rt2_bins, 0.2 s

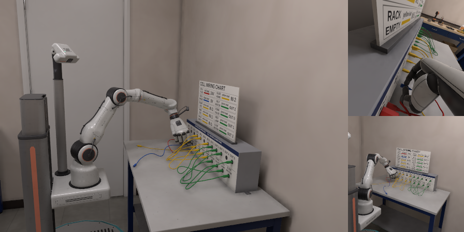R 717 76 49, 32 5 -95, -11 -99 -8, 0, tips 24 53 155, 27 77 157, 9 64 89, -14 62 79, -32 60 72. Base. Camera 16 -1390 573, 37 91 -20, 93 -37 4

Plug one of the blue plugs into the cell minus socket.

0 131 127 128 128 128 128 255 128 128 128 128 128 128 128 128 128 128 128 128 128 128 128 128 128 128
